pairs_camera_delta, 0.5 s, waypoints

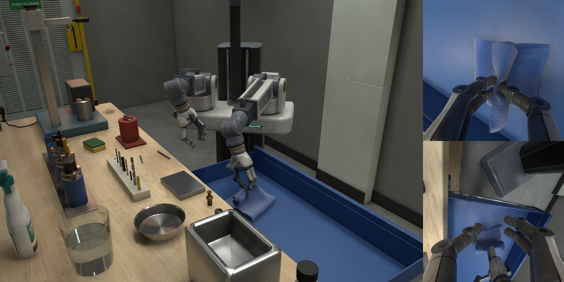R -62 -1 1482, 33 83 45, 63 -55 55, 36, tips 0 -27 145, 12 26 147, -12 26 146. L 145 184 1389, 28 94 18, -70 8 71, 2, tips 0 17 143, 12 -2 146, -12 -1 146. Camera 1563, -3 -91 -41

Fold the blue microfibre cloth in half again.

R: position x=+0 y=+0 z=+0 rotation rx=+0.1 ry=+0.0 rz=+0.0 grip=+1 thumb thumb_x=+0 thumb_y=-1 thumb_z=+0 index index_x=+0 index_y=+0 index_z=+0 middle middle_x=+0 middle_y=+0 middle_z=+0 | L: position x=-24 y=+22 z=+32 rotation rx=-2.1 ry=+0.4 rz=-1.8 grip=-2 thumb thumb_x=+0 thumb_y=-28 thumb_z=-15 index index_x=+0 index_y=+23 index_z=-14 middle middle_x=+0 middle_y=+23 middle_z=-15
